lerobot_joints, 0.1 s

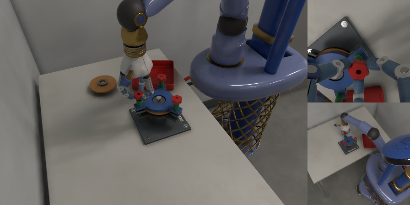R joints -42 31 -26 83 14 70 79, 524 210 148, 0 0 -100, 43 -90 0, 29, tips 0 -23 146, 19 11 145, -19 11 146. Torso joints 498. Camera 673 758 647, -25 -68 -69, -94 35 -1
{"j1.pos": -41.8, "j2.pos": 31.1, "j3.pos": -25.8, "j4.pos": 82.5, "j5.pos": 13.9, "j6.pos": 69.7, "j7.pos": 79.1, "grip.pos": 20, "thumb_x.pos": 0.0, "thumb_y.pos": -22.9, "thumb_z.pos": 145.9, "index_x.pos": 19.4, "index_y.pos": 11.1, "index_z.pos": 145.5, "middle_x.pos": -19.2, "middle_y.pos": 11.2, "middle_z.pos": 146.0, "t1.pos": 498.4}

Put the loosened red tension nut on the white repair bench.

{"j1.pos": -41.7, "j2.pos": 30.9, "j3.pos": -25.5, "j4.pos": 82.6, "j5.pos": 13.6, "j6.pos": 69.7, "j7.pos": 77.9, "grip.pos": 10, "thumb_x.pos": 0.0, "thumb_y.pos": -21.9, "thumb_z.pos": 145.9, "index_x.pos": 18.4, "index_y.pos": 10.1, "index_z.pos": 145.5, "middle_x.pos": -17.2, "middle_y.pos": 10.2, "middle_z.pos": 145.0, "t1.pos": 498.4}
